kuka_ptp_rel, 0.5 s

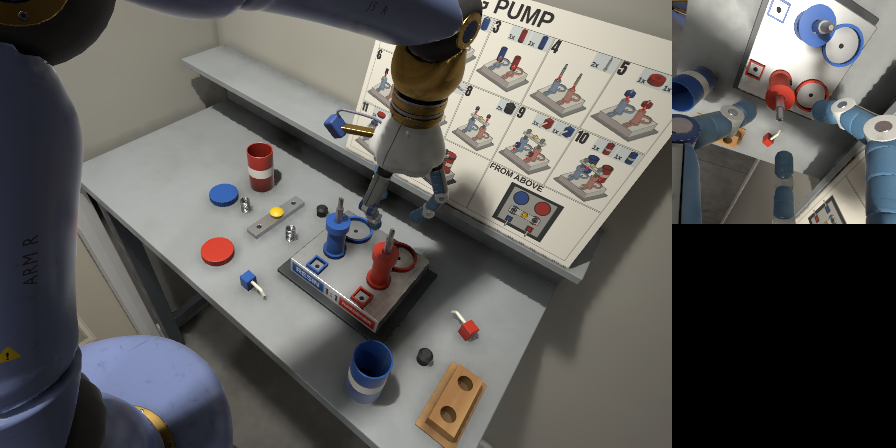R joints 2 16 -15 95 5 69 -8, 491 -111 214, 1 0 -100, 98 -18 1, 54, tips 0 -35 146, 30 17 146, -30 17 146. Torso joints 530. Base. Camera 105 -231 589, 61 32 -73, 54 -84 8

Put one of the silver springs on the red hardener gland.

PTP_REL {A1 -8.40, A2 -1.13, A3 3.75, A4 -0.54, A5 -1.46, A6 1.38, A7 12.52}
GRIP(53.9)
